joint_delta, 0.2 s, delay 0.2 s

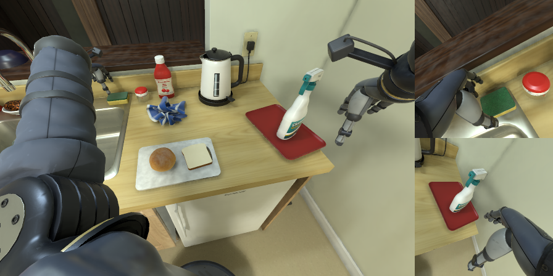R joints 100 29 -74 108 -112 99 -106, 523 -59 242, 0 0 -100, 100 0 0, 96, tips 15 -12 123, 21 106 124, 4 106 125, -13 107 122, -28 104 102. L joints 114 51 128 38 74 47 134, 467 823 96, 20 -10 -97, -70 -71 -7, 60, tips 15 4 124, 16 -98 125, 6 -44 74, -10 -40 66, -22 -39 60. Torso joints 695. Camera 117 44 496, 57 38 -73, 55 -84 0

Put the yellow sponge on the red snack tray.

R499500499501499499501500 L440500521488547490488499t500500500m500500500r500500500l500500500 T502
